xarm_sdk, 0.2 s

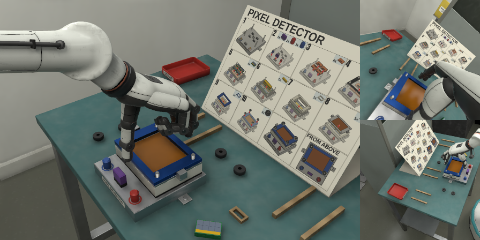R 519 -65 95, 0 0 -100, 97 -24 0, 125, tips 21 -6 177, 33 138 180, 9 142 178, -14 57 93, -30 56 84. Base. Camera 68 -517 611, 61 52 -59, 64 -77 -2
arm.set_servo_cartesian([518.5, -65.5, 94.9, 180.0, 0.1, 75.9])
arm.set_gripper_position(779)
arm.move_thumb(21.1, -5.8, 177.5)
arm.move_index(33.3, 138.3, 180.1)
arm.move_middle(8.9, 142.5, 178.1)
arm.move_ring(-13.7, 57.1, 93.1)
arm.move_little(-30.4, 56.0, 84.0)
base.move(0.0, 0.0, 0.0)

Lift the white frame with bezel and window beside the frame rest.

arm.set_servo_cartesian([518.2, -65.7, 94.6, 180.0, 0.1, 75.8])
arm.set_gripper_position(803)
arm.move_thumb(21.6, -7.8, 177.1)
arm.move_index(33.3, 145.2, 178.0)
arm.move_middle(9.0, 142.0, 178.1)
arm.move_ring(-14.0, 57.2, 93.6)
arm.move_little(-30.4, 55.0, 84.7)
base.move(0.1, 0.0, 0.0)
